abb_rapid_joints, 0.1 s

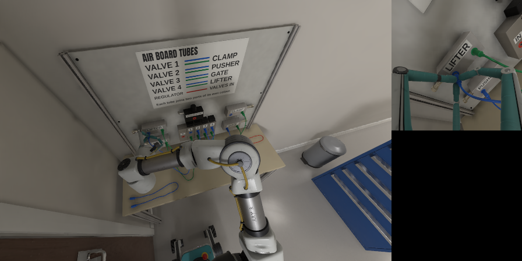R joints 147 2 -114 99 -120 77 98, 709 91 248, 95 -9 -30, -31 -16 -94, 8, tips 0 -6 164, 11 6 166, -11 5 166. Torso joints 203. Base. Head -16 53. Camera 219 -24 863, 57 -17 -80, -28 -96 0
MoveAbsJ [147.3,2.1,-114.2,99.1,-120.2,77.2,98.5], vmax, fine, tool0;
g_MoveTo 7.6;
Set_thumb [0.0,-6.2,163.5];
Set_index [10.7,5.6,166.0];
Set_middle [-11.2,5.2,165.9];
Set_torso [202.7];
Set_base [0.0,0.0,0.0];
Set_head [-16.5,53.3];

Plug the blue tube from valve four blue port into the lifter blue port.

MoveAbsJ [147.4,2.6,-114.1,99.8,-120.5,76.9,98.5], vmax, fine, tool0;
g_MoveTo 8.0;
Set_thumb [0.0,-7.7,163.5];
Set_index [11.1,5.6,166.5];
Set_middle [-11.7,5.7,166.4];
Set_base [0.0,-0.1,0.0];
Set_head [-16.5,53.4];
